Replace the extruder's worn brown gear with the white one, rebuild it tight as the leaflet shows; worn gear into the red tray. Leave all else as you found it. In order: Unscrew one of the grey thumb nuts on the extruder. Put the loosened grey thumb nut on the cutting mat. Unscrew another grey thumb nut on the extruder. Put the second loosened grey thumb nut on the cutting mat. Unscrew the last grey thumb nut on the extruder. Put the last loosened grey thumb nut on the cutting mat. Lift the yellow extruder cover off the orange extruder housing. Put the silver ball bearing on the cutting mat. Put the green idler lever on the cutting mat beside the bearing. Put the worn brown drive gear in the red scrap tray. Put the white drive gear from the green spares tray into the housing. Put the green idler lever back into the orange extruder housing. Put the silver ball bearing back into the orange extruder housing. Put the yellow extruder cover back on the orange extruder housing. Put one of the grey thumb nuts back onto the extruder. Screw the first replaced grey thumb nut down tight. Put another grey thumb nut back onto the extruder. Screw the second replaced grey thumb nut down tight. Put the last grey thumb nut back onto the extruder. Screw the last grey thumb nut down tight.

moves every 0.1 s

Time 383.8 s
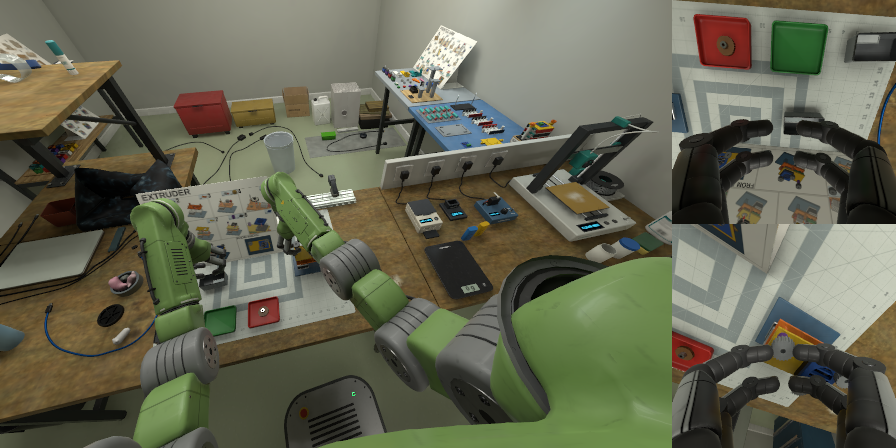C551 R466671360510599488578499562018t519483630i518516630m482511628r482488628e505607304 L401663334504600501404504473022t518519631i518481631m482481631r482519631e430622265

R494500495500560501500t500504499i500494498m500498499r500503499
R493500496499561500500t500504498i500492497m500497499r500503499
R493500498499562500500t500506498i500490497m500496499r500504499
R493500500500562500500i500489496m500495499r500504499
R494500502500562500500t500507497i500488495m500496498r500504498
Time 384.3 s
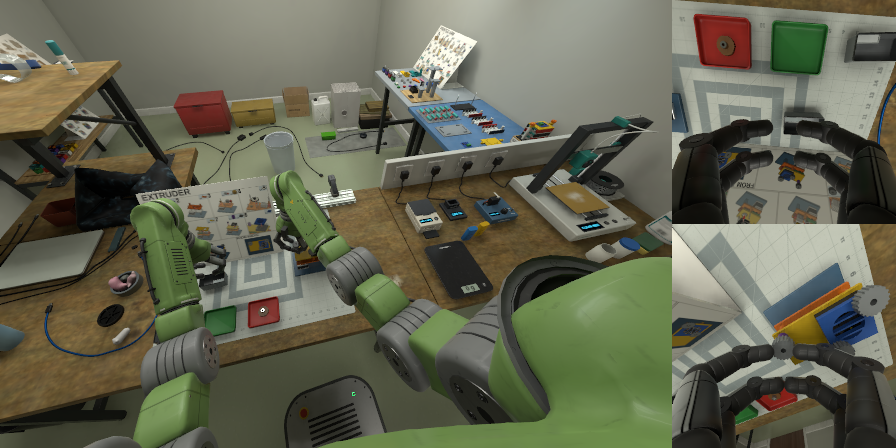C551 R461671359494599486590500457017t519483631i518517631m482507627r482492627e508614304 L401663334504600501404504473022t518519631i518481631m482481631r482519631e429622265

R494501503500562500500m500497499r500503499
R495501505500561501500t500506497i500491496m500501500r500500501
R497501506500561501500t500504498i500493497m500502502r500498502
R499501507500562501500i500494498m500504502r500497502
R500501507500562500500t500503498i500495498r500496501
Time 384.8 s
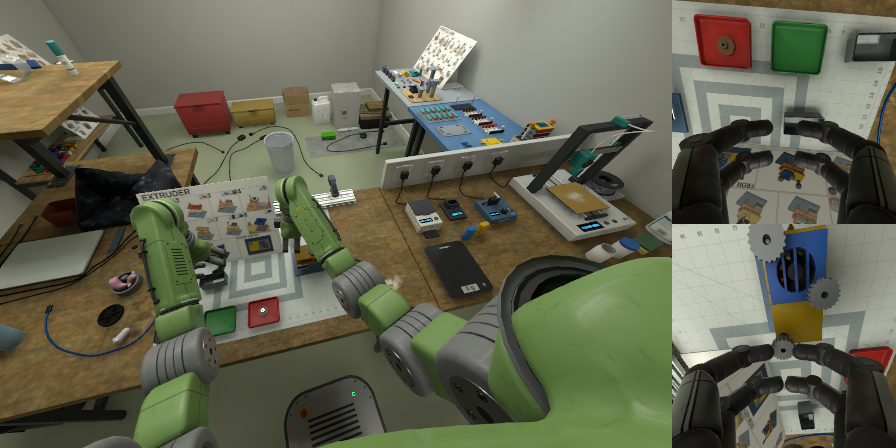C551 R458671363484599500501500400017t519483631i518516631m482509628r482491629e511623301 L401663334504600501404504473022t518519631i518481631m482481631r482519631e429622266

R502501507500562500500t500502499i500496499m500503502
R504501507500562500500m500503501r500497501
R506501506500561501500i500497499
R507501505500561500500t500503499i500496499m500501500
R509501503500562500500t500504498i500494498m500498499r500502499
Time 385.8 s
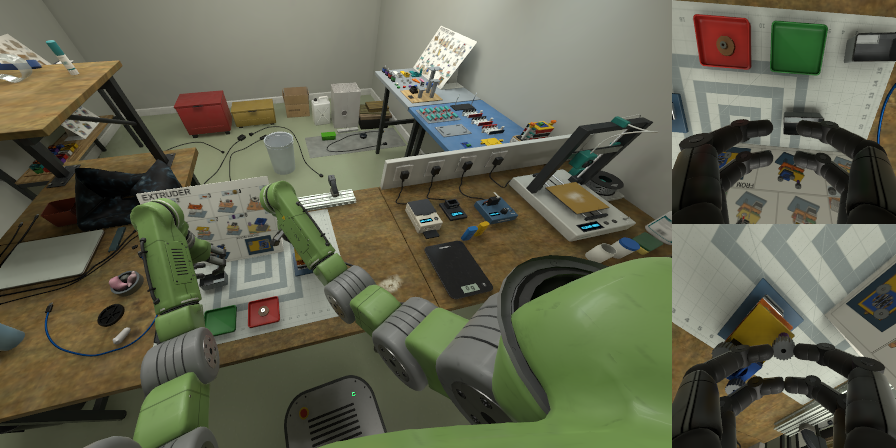C551 R465671367510599513421500561019t519483631i518517631m482507627r482493627e507626299 L401663334504600501404504473022t518519631i518481631m482481631r482519631e430622266

R508501493500562499500t500505497i500492496m500502501r500498501
R507501493500558499500t500504497i500493497m500503501r500497501
R505501495500538499500t500503499i500495499m500503502r500497502
Rt500503499r500497502
R503501499500503500500t500505498i500493497m500499500r500501500
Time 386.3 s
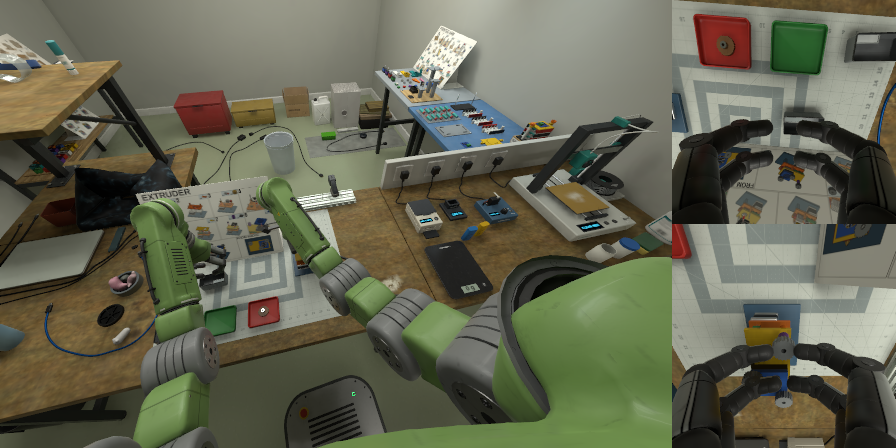C551 R467671364516599504476500597019t519483630i518517631m482510629r482489629e504623302 L401663334504600501404504473022t518519631i518481631m482481631r482519631e429622266

Ri500491496m500498499r500502499
hold
hold
R502501499500504499500
R502501498500508499500
R502501498500510500500
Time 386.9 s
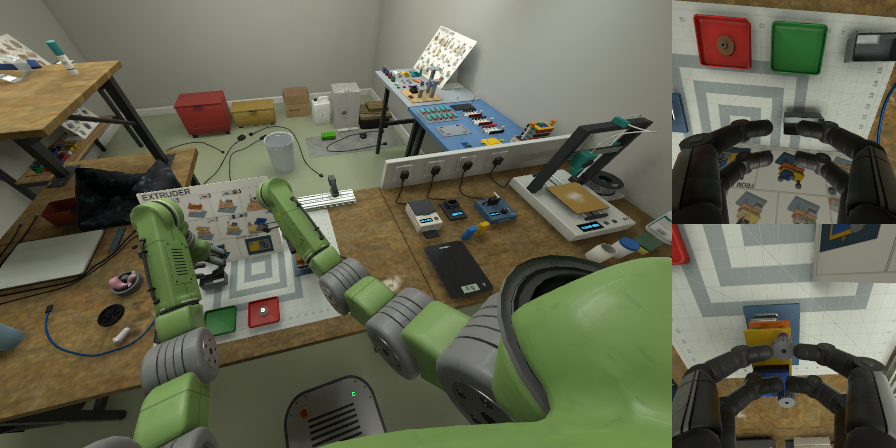C551 R467671364517599503482500598019t519482630i518517631m482508628r482491628e504623303 L401663334504600501404504473022t518519631i518481631m482481631r482519631e429622266

R503501498500510500500
R503500498
R503500498500502500500
hold
hold
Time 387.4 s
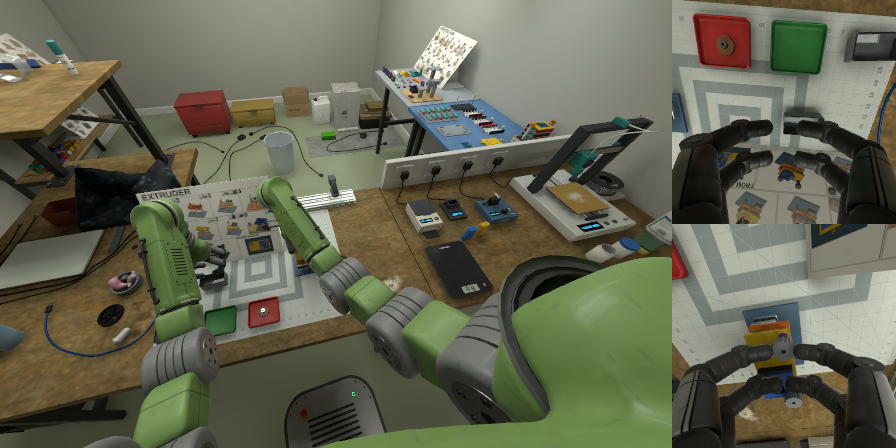C551 R467671363516599501492500600019t519482631i518517631m482508628r482491628e505623302 L401663334504600501404504473022t518519631i518481631m482481631r482519631e430622265

R503500499500500499500i500492497m500501500r500499500
Rt500505498
Ri500493497
hold
Rt500504498i500494498
Rt500501499i500498499
Rt500499500i500501500
Rt500498500m500501500r500499500
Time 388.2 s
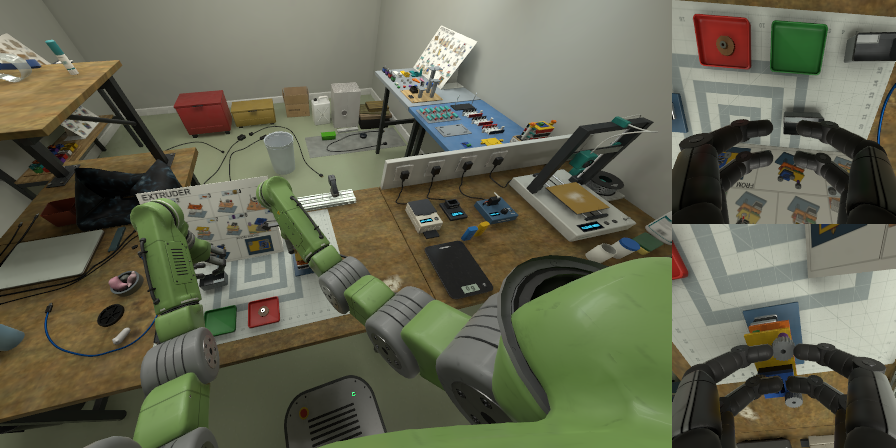C551 R467671364517599501492500600019t519482631i518517631m482509628r482490628e504622303 L401663334504600501404504473022t518519631i518481631m482481631r482519631e430622265

Rt500497500i500502500m500503500r500497500
Rt500497500i500503500m500504500r500496500
Rt500495500i500507501m500508501r500492501
Ri500507500m500510501r500490501
Rt500498500i500503500m500509502r500491502
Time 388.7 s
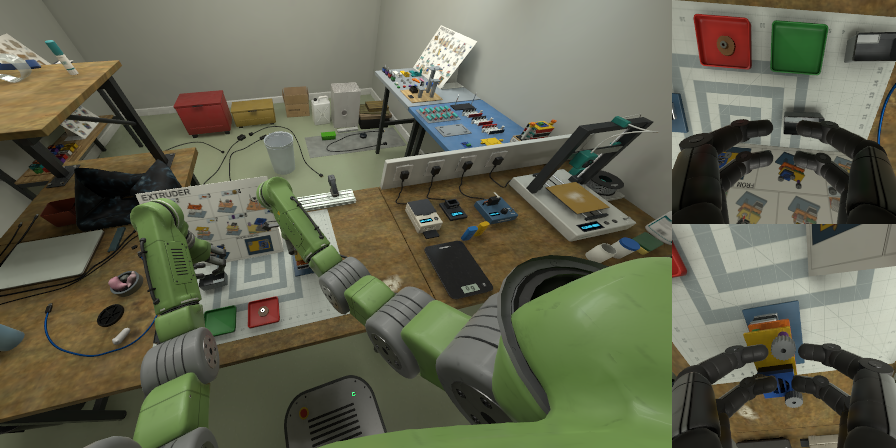C551 R467671364517598501492500600031t519477631i518523631m482517629r482483629e504622303 L401663334504600501404504473022t518519631i518481631m482481631r482519631e429622265

hold
Rt500501500i500498500m500503501
hold
R501495499i500499500
R501489499
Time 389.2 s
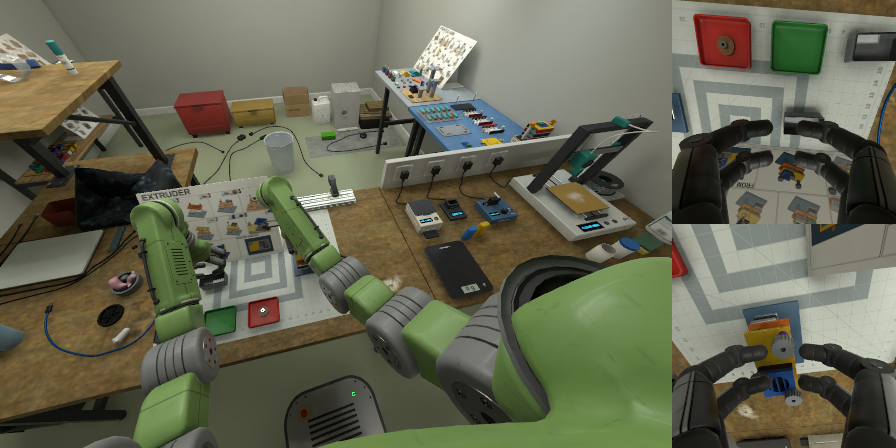C551 R467670364517598501492500600030t519477631i518523631m482522630r482478630e504622303 L401663334504600501404504473022t518519631i518481631m482481631r482519631e430622265

R501479498
R503471498500499500500
R508471500500496500500
R516477501500491500500
R529487503500483500500
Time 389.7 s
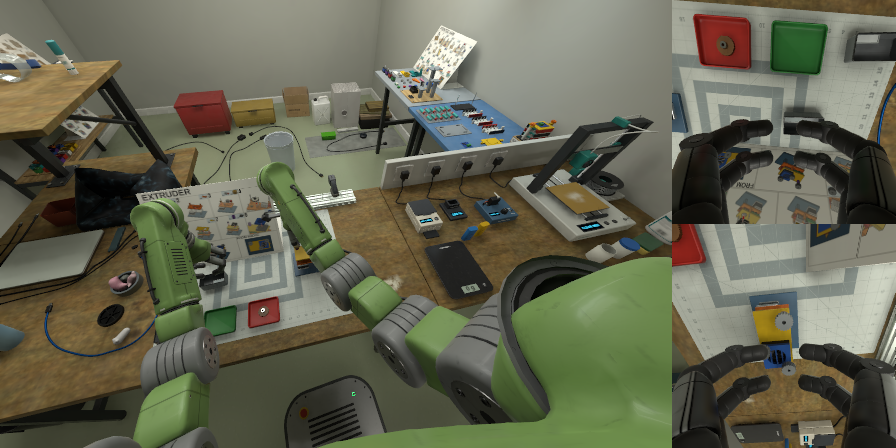C551 R472658364516599504482499598030t519477631i518523631m482523630r482477630e505618303 L401663334504600501404504473022t518519631i518481631m482481631r482519631e430622265

R542495504500475500500
R552499505499469499500
R557500506499465499500
R558500506500463499500
R557500506500462499500
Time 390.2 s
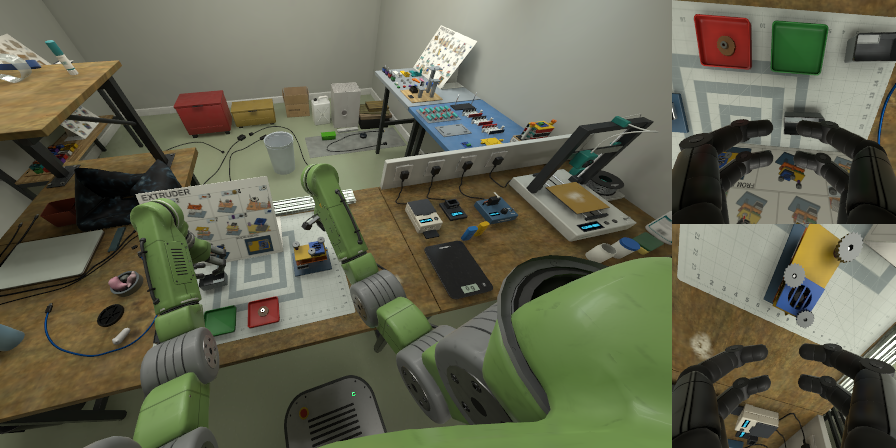C551 R498657368512599512430499571030t519477631i518523631m482523630r482477630e521624296 L401663334504600501404504473022t518519631i518481631m482481631r482519631e429622265

R556500506500462499500
R555500505500463499500
R555500504500464499500
R553500503500465499500
R546499502500469499500
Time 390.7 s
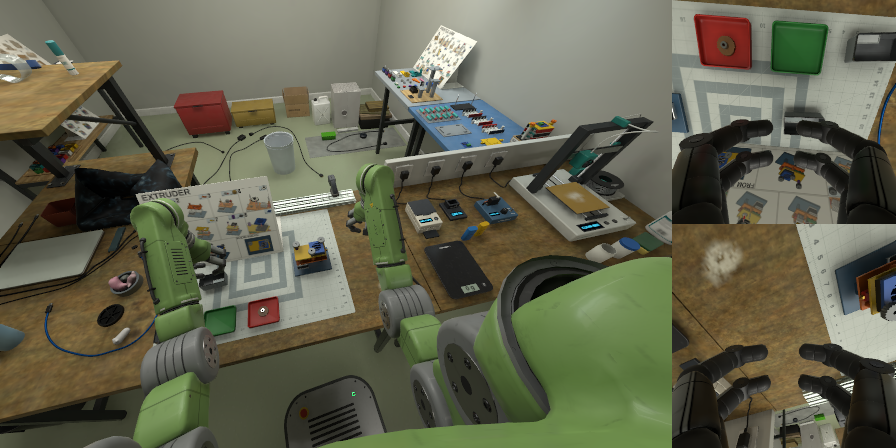C551 R526658370502599517401500513030t519477631i518523631m482523630r482477630e535627290 L401663334504600501404504473022t518519631i518481631m482481631r482519631e429622266

R536499501500475499500
R522499500500484500500
R511500499500492500500
R504499499500497499500
hold
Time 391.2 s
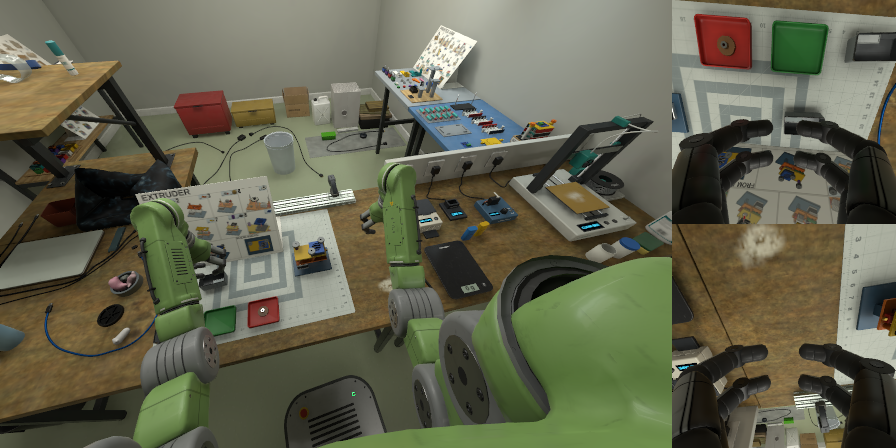C551 R535657371499599517400500492030t519477631i518523631m482523630r482477630e540626289 L401663334503600501404504473022t518519631i518481631m482481631r482519631e429622266

hold
hold
hold
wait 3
R499500499
hold
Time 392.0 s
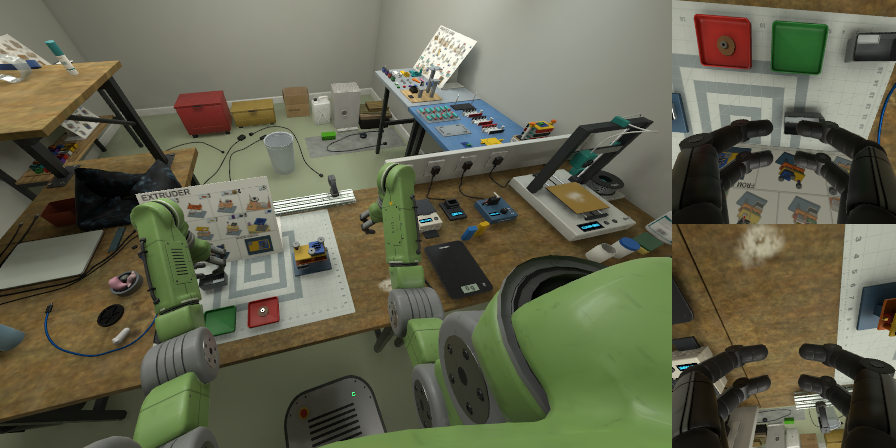C551 R534658371499599517400500492030t519477631i518523631m482523630r482477630e539626289 L401663334503600501404504473022t518519631i518481631m482481631r482519631e429622266

hold
hold
hold
hold
hold
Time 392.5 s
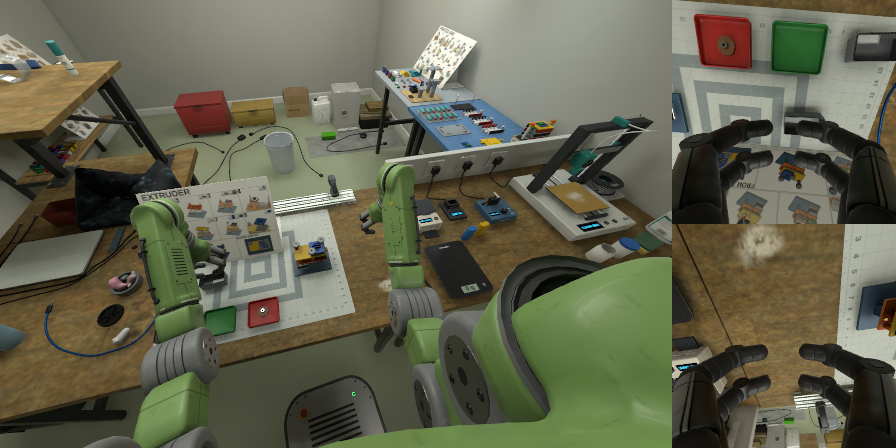C551 R534658371499599517400500492030t519477631i518523631m482523630r482477630e539626289 L401663334503600501404504473022t518519631i518481631m482481631r482519631e429622266

hold
hold
hold
hold
hold
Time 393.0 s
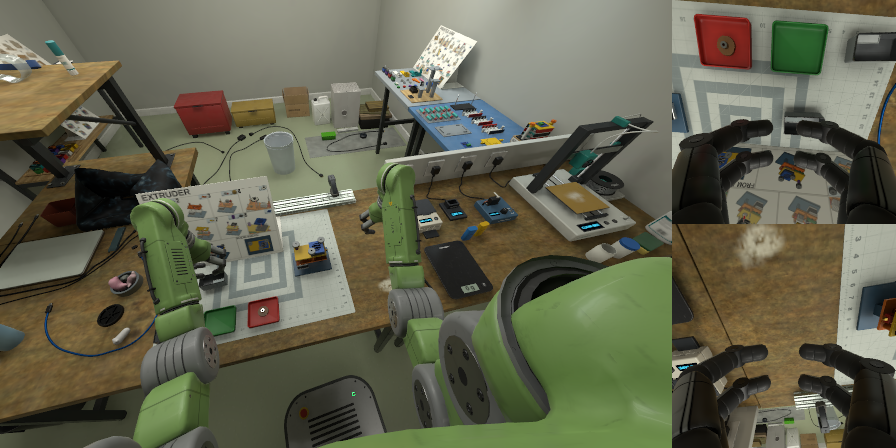C551 R534658371499599517400500492030t519477631i518523631m482523630r482477630e539626289 L401663334503600501404504473022t518519631i518481631m482481631r482519631e429622266

done
